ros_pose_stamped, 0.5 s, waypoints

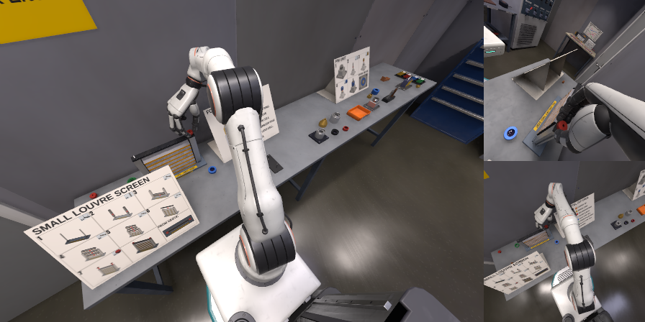R 635 -25 234, 0 0 -100, -13 99 0, 20, tips 21 46 177, 34 84 179, 9 91 178, -14 57 94, -30 55 84. Base. Head -34 52. Camera 4 114 778, 51 -34 -79, -56 -83 0
pose: {position: {x: 0.6349, y: -0.0250, z: 0.2343}, orientation: {x: 0.064, y: -0.998, z: -0.002, w: 0.002}}
gripper: {position: 0.0203}
thumb: {thumb_x: 0.0215, thumb_y: 0.0460, thumb_z: 0.1765}
index: {index_x: 0.0339, index_y: 0.0839, index_z: 0.1786}
middle: {middle_x: 0.0090, middle_y: 0.0913, middle_z: 0.1779}
ring: {ring_x: -0.0141, ring_y: 0.0572, ring_z: 0.0936}
little: {little_x: -0.0303, little_y: 0.0553, little_z: 0.0844}
base: {forward: 0.0000, left: 0.0000, turn_left: 0.000}
head: {pan: -0.592, tilt: 0.907}

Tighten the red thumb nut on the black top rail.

pose: {position: {x: 0.6351, y: -0.0252, z: 0.2341}, orientation: {x: 0.064, y: -0.998, z: -0.001, w: 0.001}}
gripper: {position: 0.0030}
thumb: {thumb_x: 0.0225, thumb_y: 0.0580, thumb_z: 0.1735}
index: {index_x: 0.0329, index_y: 0.0764, index_z: 0.1762}
middle: {middle_x: 0.0090, middle_y: 0.0853, middle_z: 0.1759}
ring: {ring_x: -0.0140, ring_y: 0.0571, ring_z: 0.0856}
little: {little_x: -0.0289, little_y: 0.0567, little_z: 0.0773}
base: {forward: 0.0000, left: 0.0001, turn_left: 0.000}
